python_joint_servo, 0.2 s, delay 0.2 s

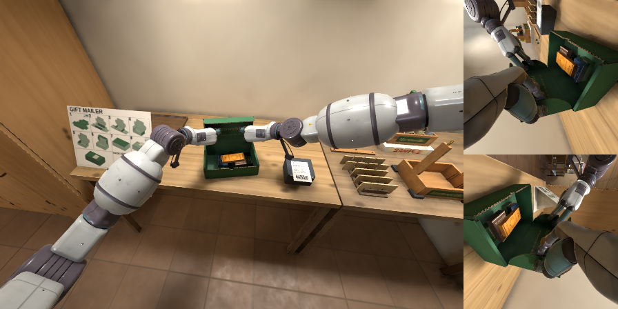R joints 121 49 -129 105 -33 -16 58, 823 -165 961, 87 -3 -50, 4 100 1, 0, tips 25 44 153, 37 61 154, 7 66 151. L joints 56 29 -38 104 42 -45 -67, 824 43 959, 86 1 -51, -1 100 0, 4, tips 25 -47 151, 33 -65 154, 6 -78 152. Torso joints 489. Base. Head -6 45. Camera 190 -8 1456, 70 -7 -71, -10 -99 0
right.servo_j([2.118, 0.853, -2.258, 1.824, -0.581, -0.284, 1.016])
right.gripper.move(0.000)
right.move_thumb(0.025, 0.044, 0.153)
right.move_index(0.037, 0.061, 0.154)
right.move_middle(0.007, 0.066, 0.151)
left.servo_j([0.972, 0.509, -0.662, 1.814, 0.725, -0.786, -1.164])
left.gripper.move(0.004)
left.move_thumb(0.025, -0.047, 0.151)
left.move_index(0.033, -0.065, 0.154)
left.move_middle(0.006, -0.078, 0.152)
torso.move(0.489)
base.move(0.000, 0.000, 0.000)
head.move(-0.103, 0.787)

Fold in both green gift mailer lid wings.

right.servo_j([2.134, 0.841, -2.278, 1.829, -0.551, -0.298, 0.999])
right.move_thumb(0.023, 0.067, 0.144)
right.move_index(0.029, 0.045, 0.146)
left.servo_j([0.971, 0.501, -0.662, 1.818, 0.696, -0.796, -1.149])
left.gripper.move(0.000)
left.move_thumb(0.024, -0.067, 0.144)
left.move_index(0.029, -0.048, 0.147)
